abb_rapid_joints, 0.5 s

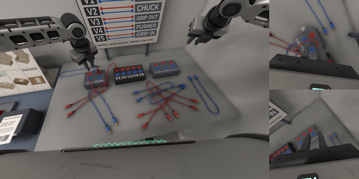R joints 99 64 -92 114 64 -80 -112, 509 -302 228, 55 -15 -82, -26 -97 0, 24. L joints 91 41 -99 96 78 -86 -72, 497 219 112, 13 17 -98, 79 -61 0, 23. Torso joints 420. Base. Head -3 57. Camera 110 -4 460, 54 -3 -84, -6 -100 0
T_ROB_R: MoveAbsJ [98.7,63.9,-91.6,114.4,64.0,-80.0,-112.5], vmax, fine, tool0;
T_ROB_R: g_MoveTo 23.5;
T_ROB_L: MoveAbsJ [91.2,41.4,-98.7,95.7,78.2,-85.6,-72.2], vmax, fine, tool0;
T_ROB_L: g_MoveTo 22.7;
Set_torso [420.5];
Set_base [0.0,0.0,0.0];
Set_head [-3.4,57.3];

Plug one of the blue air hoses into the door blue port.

T_ROB_L: MoveAbsJ [84.7,41.4,-89.0,72.7,97.6,-82.9,-72.7], vmax, fine, tool0;
Set_head [-3.3,57.2];
